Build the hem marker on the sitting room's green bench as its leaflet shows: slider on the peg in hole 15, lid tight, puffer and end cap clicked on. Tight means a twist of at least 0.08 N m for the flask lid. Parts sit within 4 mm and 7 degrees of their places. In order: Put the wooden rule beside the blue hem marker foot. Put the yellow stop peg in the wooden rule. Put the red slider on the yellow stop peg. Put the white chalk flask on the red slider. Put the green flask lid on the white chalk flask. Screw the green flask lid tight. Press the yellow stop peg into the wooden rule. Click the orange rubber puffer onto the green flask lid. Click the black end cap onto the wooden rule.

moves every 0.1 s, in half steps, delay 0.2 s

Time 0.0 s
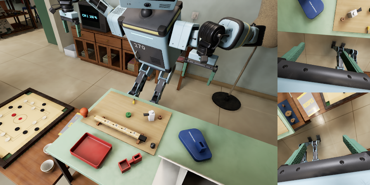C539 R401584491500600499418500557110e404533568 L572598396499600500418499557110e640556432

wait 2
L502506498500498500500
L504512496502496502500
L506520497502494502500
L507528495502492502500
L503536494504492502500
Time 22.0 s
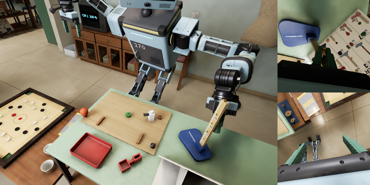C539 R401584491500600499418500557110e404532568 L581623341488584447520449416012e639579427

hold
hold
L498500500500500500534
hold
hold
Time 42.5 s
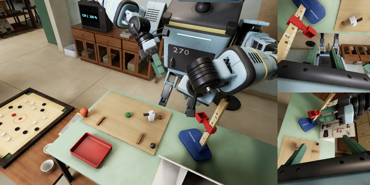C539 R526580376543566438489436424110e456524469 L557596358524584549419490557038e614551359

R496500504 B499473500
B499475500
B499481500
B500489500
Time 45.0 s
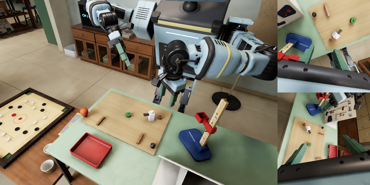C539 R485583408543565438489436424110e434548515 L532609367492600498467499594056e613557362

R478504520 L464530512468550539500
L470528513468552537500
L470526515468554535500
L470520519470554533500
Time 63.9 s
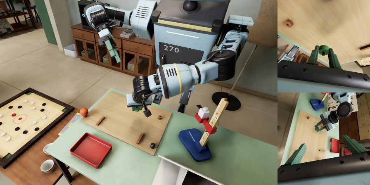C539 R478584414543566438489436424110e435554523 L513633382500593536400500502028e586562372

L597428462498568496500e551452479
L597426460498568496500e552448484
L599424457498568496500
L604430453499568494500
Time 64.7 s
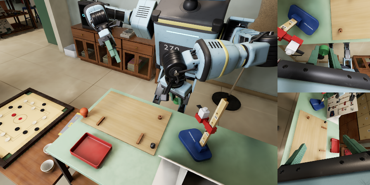C539 R478585414543566438489436424110e435554523 L552605366532593518443504582028e612542365

L581496461502556496500e564474501
L557524472504540498500e547502497
L528520485502522498500
hold
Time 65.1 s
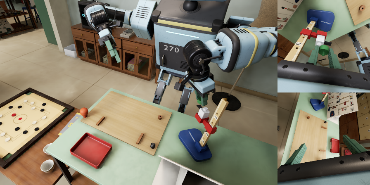C539 R478584415543566438489436424110e435555523 L571600357539592503484503599028e626537365

hold
hold
L502508498500498500500
L502514498
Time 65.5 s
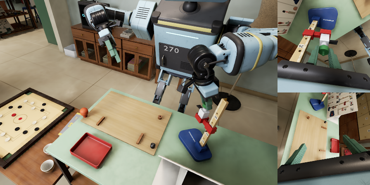C539 R478585415543566438489436424110e435555523 L573602356540592501490503599028e626537365

L502516498
L500512498
hold
L500502500
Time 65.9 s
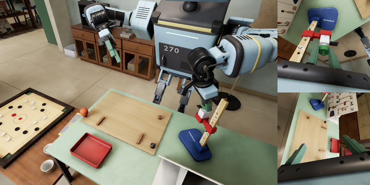C539 R478585414543566438489436424110e435555523 L573605356540592502489503599028e627539364

hold
hold
L500502498500546498500
L502502498500592496500e506490503
L502502500501610494500e516486504
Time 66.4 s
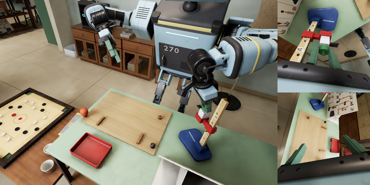C539 R478585414543566438489436424110e435555523 L573605356540592497502503600028e627539364

L500502498500610496500e530488503
L498502498500610496500e544494503
L498500498500610496500e556498504
L498502498500610496500e570504506
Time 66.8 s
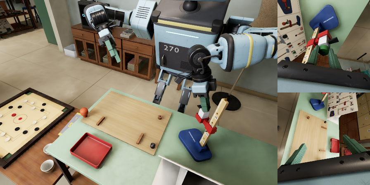C539 R478584415543566438489436424110e435554523 L573605356530591470567502574028e633536365

L498502496500610496500e579508511
L498502498500606496500e585514513
L498502500500604498500e587520518
L496502498500600498500e580510523
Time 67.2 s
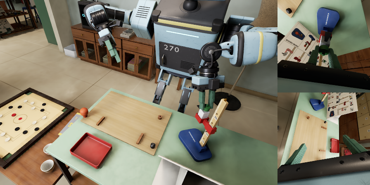C539 R478585415543566439489436424110e435555523 L573605356501590457600499501028e649538367

L498504498500592498500e568512524
L498502500500586498500
L498502500500582498500
L498502500500580498500
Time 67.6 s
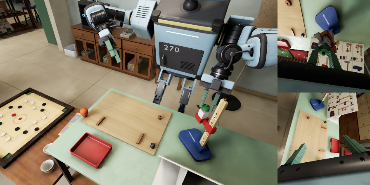C539 R478585415543566438489436424110e435554523 L572605356474591467575497434028e664541372

L498502500500558498500
L500502500500526500500
hold
hold
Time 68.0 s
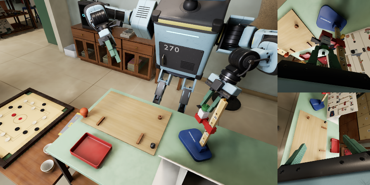C539 R478585414543566438489436424110e435554523 L572605356462591482536496407028e669545374

L498502498500498500514
L500502498500498500512
L500502500502494498500
L500500500502466498500e486484496
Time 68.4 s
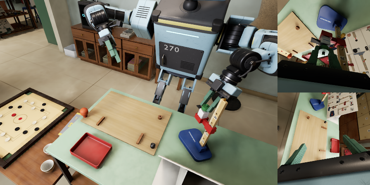C539 R478585414543566438489436424110e435554523 L572605356462591482536496407040e669545374

L500498498502436500500e475484491
L502498498500422500500e464490484
L502496498500416502500e452482483
L500500498500412502500e440474481
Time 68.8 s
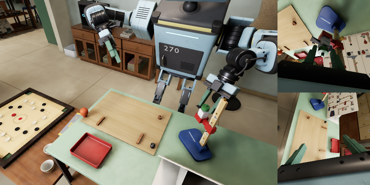C539 R478585415543566438489436424110e435555523 L572605356470591473563497422040e664542372

L502502498500406502500
L500496498500400504500
L502502500502394504500
L502500500500390502500e417484487
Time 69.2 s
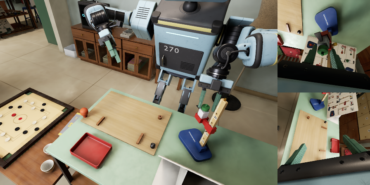C539 R478585414543566438489436424110e435555523 L572605355492591459598499479040e650538368

L502500502500390502500e422486491
L502500502500392504500e434494495
L502502502500390504500e448504494
L504502502500390502500e458510495
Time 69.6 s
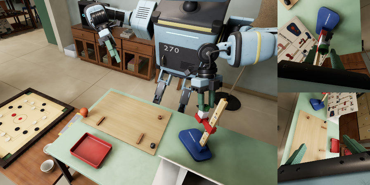C539 R478584414543566438489436424110e435554523 L573605355525591468577502564040e634536365

L502500502500392502500e470510497
L500502504500392502500e482514496
L500498502498422502500e492504499
L500502500500468502500e498502500
